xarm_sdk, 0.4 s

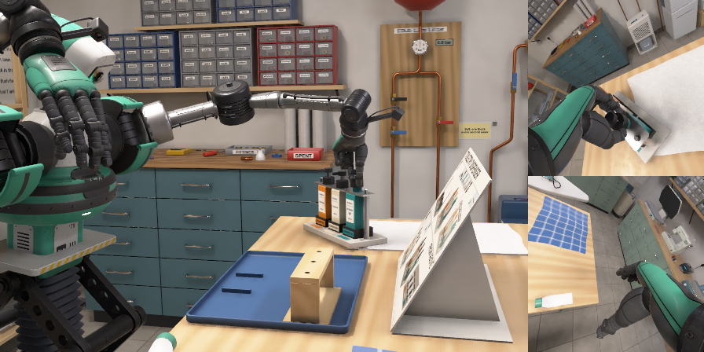R 427 -421 336, 0 0 -100, 91 -43 0, 96, tips 15 -12 123, 21 106 124, 4 106 125, -13 107 122, -28 104 102. L 589 439 166, 3 3 -100, 41 -91 -2, 25, tips 15 -25 124, 23 -64 126, 6 -65 125, -10 -43 56, -22 -42 51. Camera 964 -1091 435, -38 91 -16, 93 38 -2
right.set_servo_cartesian([426.7, -420.9, 335.9, 180.0, -0.2, 64.8])
right.set_gripper_position(850)
right.move_thumb(15.0, -12.0, 123.1)
right.move_index(21.1, 105.7, 124.2)
right.move_middle(4.0, 106.2, 125.3)
right.move_ring(-12.5, 106.7, 121.6)
right.move_little(-28.2, 104.4, 102.2)
left.set_servo_cartesian([588.8, 438.7, 165.7, -179.1, -2.2, 24.4])
left.set_gripper_position(221)
left.move_thumb(14.6, -24.5, 124.2)
left.move_index(23.3, -63.6, 125.6)
left.move_middle(5.8, -65.5, 125.0)
left.move_ring(-10.0, -42.8, 55.8)
left.move_little(-21.9, -41.7, 50.6)

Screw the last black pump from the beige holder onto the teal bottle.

right.set_servo_cartesian([426.4, -420.8, 335.8, 180.0, -0.2, 64.8])
left.set_servo_cartesian([588.2, 438.9, 158.7, -179.1, -2.3, 20.9])
left.set_gripper_position(90)
left.move_thumb(16.2, -41.7, 120.1)
left.move_index(21.8, -54.0, 122.6)
left.move_middle(5.8, -57.9, 122.3)
left.move_ring(-10.1, -43.0, 55.8)
left.move_little(-21.2, -40.9, 51.2)
